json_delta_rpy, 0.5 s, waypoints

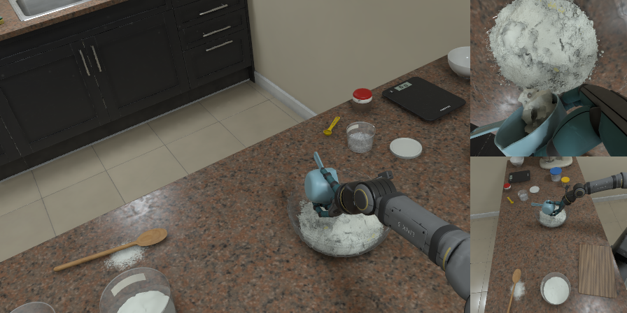R 289 -576 1060, 61 -79 -8, 12 19 -97, 74, tips 13 -4 105, 17 84 106, 3 81 105. Camera 186 222 1834, 27 -72 -63, -96 -25 -12

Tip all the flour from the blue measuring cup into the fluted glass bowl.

{"arm": {"position": {"x": -18.0, "y": -5.9, "z": -0.3}, "rotation": {"roll": 6.4, "pitch": -23.5, "yaw": -5.3}, "grip": 0.72, "thumb": {"thumb_x": 0.5, "thumb_y": 20.8, "thumb_z": 1.8}, "index": {"index_x": -0.2, "index_y": -11.6, "index_z": 2.0}, "middle": {"middle_x": 0.2, "middle_y": -10.3, "middle_z": -0.8}}}
